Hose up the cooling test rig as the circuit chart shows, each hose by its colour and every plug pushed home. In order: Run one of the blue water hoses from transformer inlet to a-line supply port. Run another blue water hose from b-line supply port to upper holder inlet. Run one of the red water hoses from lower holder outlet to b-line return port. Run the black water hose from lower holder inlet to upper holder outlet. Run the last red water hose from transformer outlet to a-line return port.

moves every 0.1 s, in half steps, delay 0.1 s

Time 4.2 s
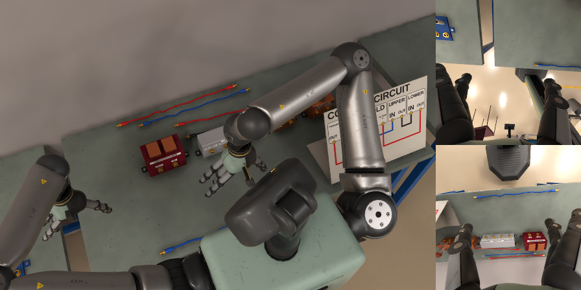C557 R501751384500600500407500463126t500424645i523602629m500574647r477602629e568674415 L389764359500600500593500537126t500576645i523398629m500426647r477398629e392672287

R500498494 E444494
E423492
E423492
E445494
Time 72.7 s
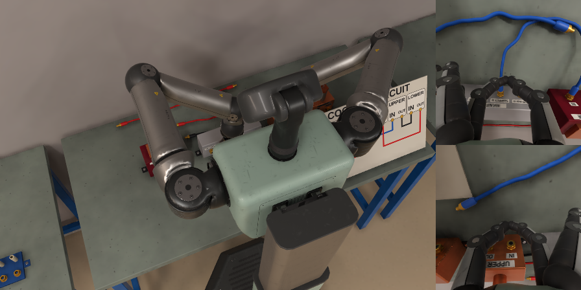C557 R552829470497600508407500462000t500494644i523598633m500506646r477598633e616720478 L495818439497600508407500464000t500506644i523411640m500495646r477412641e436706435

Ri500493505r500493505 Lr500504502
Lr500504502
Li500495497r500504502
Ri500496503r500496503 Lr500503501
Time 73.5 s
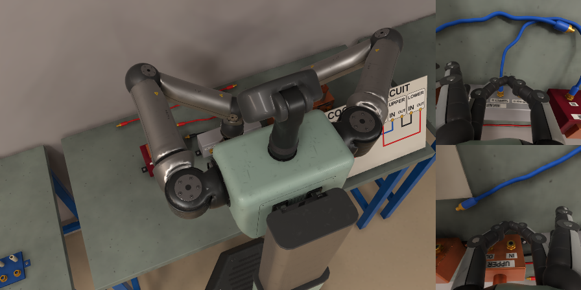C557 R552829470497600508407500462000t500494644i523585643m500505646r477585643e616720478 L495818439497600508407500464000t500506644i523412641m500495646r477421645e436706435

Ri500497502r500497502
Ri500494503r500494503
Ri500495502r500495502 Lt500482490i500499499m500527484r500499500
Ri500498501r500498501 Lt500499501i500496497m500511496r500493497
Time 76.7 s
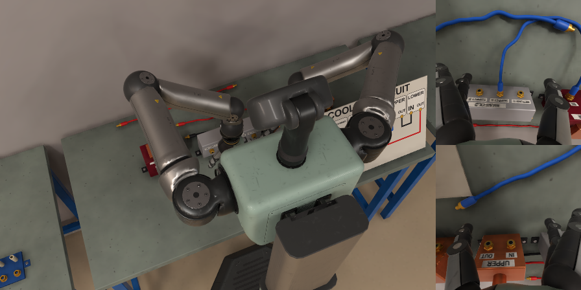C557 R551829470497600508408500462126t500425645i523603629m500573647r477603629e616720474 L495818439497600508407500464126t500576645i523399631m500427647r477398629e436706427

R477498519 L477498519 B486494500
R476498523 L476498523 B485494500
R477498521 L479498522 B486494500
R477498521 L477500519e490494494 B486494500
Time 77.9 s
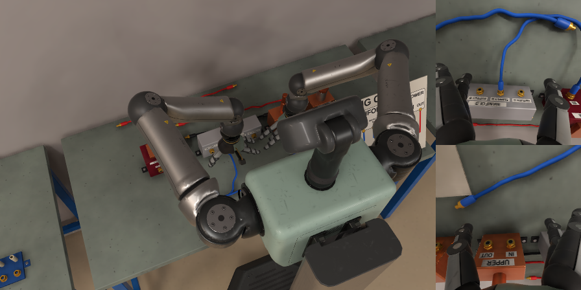C557 R551829471497600508407500462126t500425645i523603629m500573647r477603629e617719464 L495818440497600508407500464126t500576645i523399630m500427647r477398629e442705407

R484496513 L483498515 B489496500
R487498512 L485498511 B491496500
R487498510 L487498510 B492497500
R490498509 L490498509 B494497500
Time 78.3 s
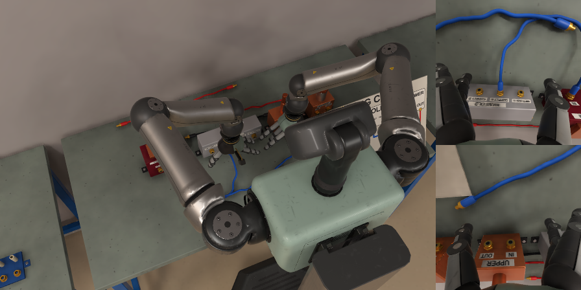C557 R551829470497600508407500462126t500425645i523603629m500573647r477603629e617719461 L495818440497600508407500464126t500576645i523399630m500427647r477398629e444705403

R491500505 L491500505 B495498500
R494498504 L495500502 B496498500
R497498501 L497498501
hold
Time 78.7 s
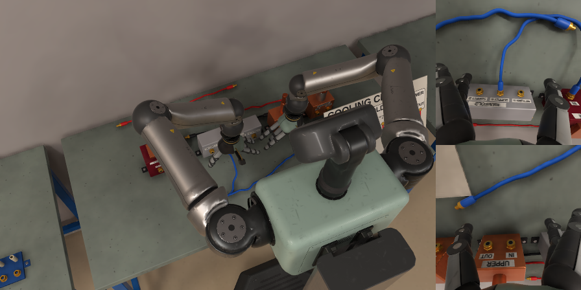C557 R551829470497600508407500462126t500425645i523603629m500573647r477603629e617719459 L495818440497600508407500464126t500576645i523399630m500427647r477398629e445705401

hold
hold
R499496497t500503500m500498500 L498498495500498500500t500497500i500499499m500502500
R500494496t500506500m500495500 L497498490500496500500t500494500m500505500
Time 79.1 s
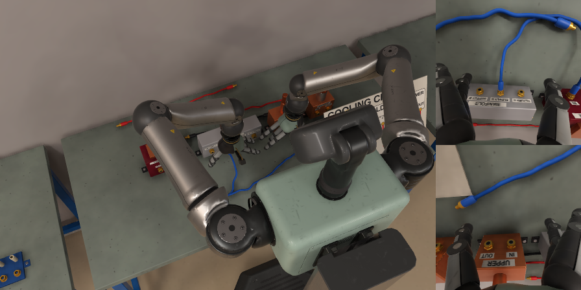C557 R551829471497600508407500462126t500425645i523603629m500573647r477603629e617719459 L495818440497600508407500464126t500576645i523399630m500427647r477398629e445705401

R501492492500502500500t500509500m500491500 L496498488500492500500t500491500m500509500
R499492491t500511500m500490500 L492498486500486500500t500490500m500510500
R499490491500504500500t500510500m500490500 L492500482498482499500t500490500i500498498m500510500
R498486488500506500500t500509500m500490500 L489500479498478499500t500491500m500510500
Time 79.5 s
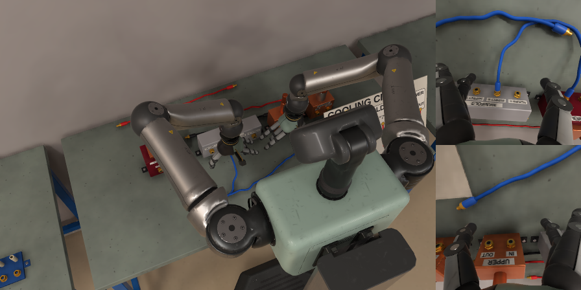C557 R551828470497600508407500463114t500433645i523603629m500565647r477603629e617719459 L494818438496600508410500457114t500567645i523399631m500435647r477398629e444705400

R499484487500506500500m500490499 L487500473499474497500t500493499m500510499
R497484486498508499500t500506499m500490499 L486500471499472497500t500494499m500510499
R497484486498510499500t500506499m500490499 L486502471498470499500t500494500m500510500
R497486486500512500500t500507499m500490497 L487502473498470499500t500493500m500511497
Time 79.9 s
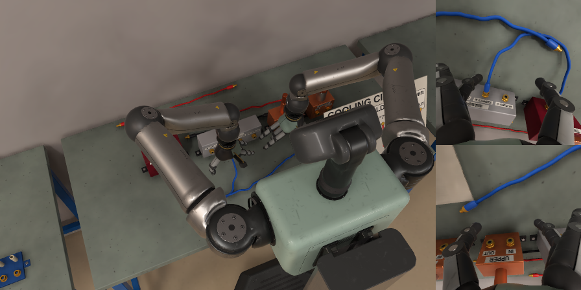C557 R551825467498600508405500468093t500442645i523603629m500553647r477603629e617718459 L491818433496600506419500441093t500558645i523400631m500447647r477398629e440707397

R498486484500514500500t500508500m500489493 L489502474498470499500t500492500m500512493e487502490
R498486482500514500500t500508500m500488489 L487500473500470500500t500491500m500512488
R498488484500514500500t500509498m500489487 L487500473500472500500t500491498m500511486
R500488485498516499500t500509495m500489490 L489500474498472499500t500491495m500510490
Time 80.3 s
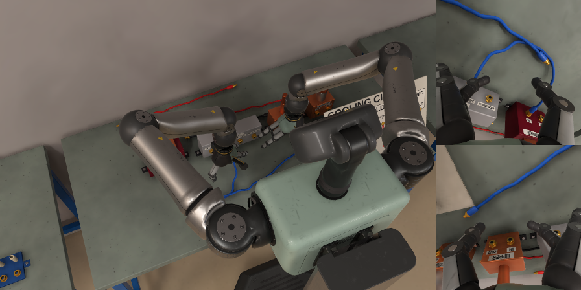C557 R550822464498600508403500477072t500449645i523603629m500539640r477603629e617717459 L488818428496600504435500424071t500551645i523400631m500462640r477398629e437707394

R498490484498516499500t500509492m500490494 L492500476500472500500t500491492m500510495
R498492484500516500500t500509490m500491498 L494502476500474500500t500491490m500505499
R500494483500518500500t500509488m500497500 L494502476500474500500t500491487m500504500
R500494483498518499500t500510491m500497500 L492502477500476500500t500491490m500504500
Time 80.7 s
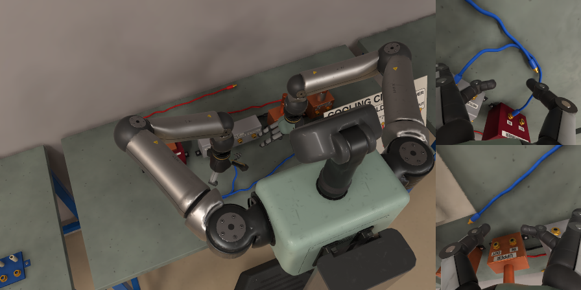C557 R550820461499600507401500490048t500461638i523603629m500526630r477603629e616716459 L486819422495600502453500412049t500540639i523400631m500473631r477398629e434709392

R500494483498520499500t500508494 L491502479500476500500t500491494m500503500
R500494485500524500500t500507498 L494504478500474500500t500493498e492502493
R500496483500526500500t500506500 L494506478500474500500t500493500
R501496481500526500500t500501501i500499501m500494498r500499501 L494506478500476500500i500497497
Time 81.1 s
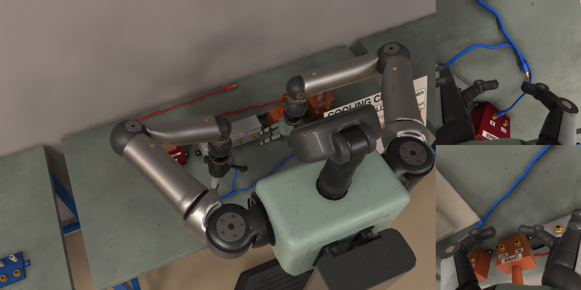C557 R550819458500600506400500506035t500471628i523603629m500524630r477603629e616717459 L484820418495600502471500404035t500529628i523400631m500477631r477398629e431710390

R501494481500528500500t500503500i500500499m500499500r500500499e491496501 L493508480500476500500t500497501
R502494484500530500500t500502500i500500499r500500499e491484501 L494508483500476500500
R502494484500532500500i500501499r500501499e489480500 L495510481500478500500i500496497
R502496484498534499500 L494510478500478500500
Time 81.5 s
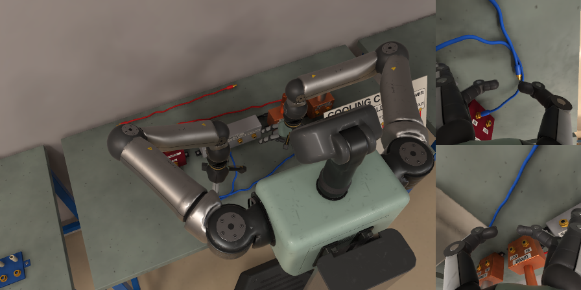C557 R550818455502600506404500527030t500474629i523602630m500521630r477602630e614716459 L483822414495600501489500401031t500525629i523400631m500477631r477398629e429712387

R503496486498534499500 L495508479500478500500i500497497
R504498484499534502500 L497510481500478500500i500499499
R503498482499532502500e496500500 L499510487500482500500
R503496482500530500500 L501508487500484500500
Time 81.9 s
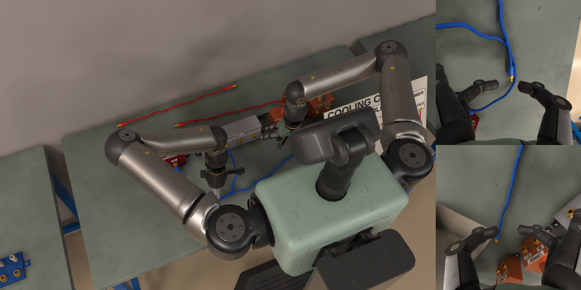C557 R550818452503600505414500551030t500475629i523603628m500522630r477603628e614715459 L481824410495600500506500400030t500525629i523397629m500477631r477398629e427715385

R503498486500524500500 L499506491500488500500
R502500490500518500500 L497506492500490500500
R500498494500512500500 L498502495500494500500
R502498494500506500500 L500502494500496500500
